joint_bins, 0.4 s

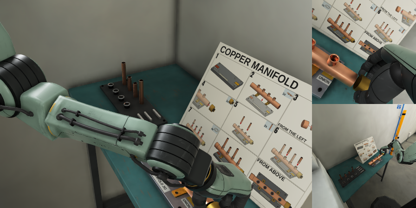R joints 82 28 64 32 -72 -59, 276 -598 62, 1 1 -100, 89 -46 0, 34, tips 19 29 149, 31 82 150, 7 83 149, -14 51 67. Torso joints 763. Base. Camera -189 -780 641, 68 49 -54, 59 -81 0

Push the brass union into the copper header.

128 128 126 128 129 127 44 128 128 128 128 128 128 128 128 128 128 128 128 128 128 128 128
